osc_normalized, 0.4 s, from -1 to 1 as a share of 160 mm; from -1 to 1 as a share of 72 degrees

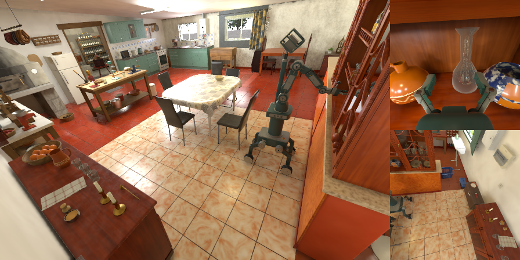R 562 -46 270, 100 -9 -1, -9 -100 0, 70. Base. Camera 144 -2065 1000, -48 67 -56, 85 52 -10

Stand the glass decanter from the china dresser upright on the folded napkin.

[0.032, -0.022, -0.006, 0.001, -0.003, -0.003, -0.97, 0.000, 0.000, 0.000]
